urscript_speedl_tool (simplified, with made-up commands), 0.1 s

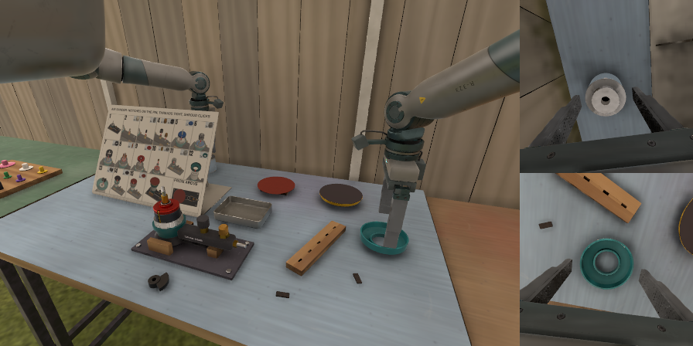R 281 373 518, 1 100 0, 30 0 95, 121. L -214 363 970, 0 100 0, -37 0 -93, 92. Base. Camera 431, -1 42 91, 100 2 0

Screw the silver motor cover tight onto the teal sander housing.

right: speedl(in_tool([0.000, 0.000, 0.000, 0.00, 0.00, 0.00]), a=5)
right: rq_move(15)
left: speedl(in_tool([-0.004, -0.003, 0.026, 0.00, 0.00, 0.00]), a=5)
left: rq_move(82)
set_base([0.000, 0.000, 0.00])
